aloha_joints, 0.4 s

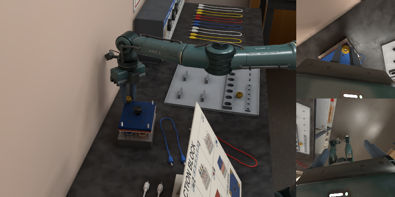R joints 107 40 -70 106 -67 115 -107, 382 -165 327, 0 0 -100, 0 -100 0, 110. L joints 81 78 -81 36 89 -89 -26, 347 741 97, 0 0 -100, 27 -96 0, 25. Torso joints 407. Base. Camera -882 1143 889, 79 -31 -52, -35 -94 2
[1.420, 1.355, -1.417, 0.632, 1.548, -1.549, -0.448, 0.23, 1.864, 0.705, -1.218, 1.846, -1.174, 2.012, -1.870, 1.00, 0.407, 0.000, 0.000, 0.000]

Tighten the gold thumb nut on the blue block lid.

[1.412, 1.352, -1.404, 0.627, 1.543, -1.552, -1.277, 0.17, 1.863, 0.706, -1.218, 1.847, -1.175, 2.012, -1.870, 1.00, 0.407, 0.000, 0.000, 0.000]
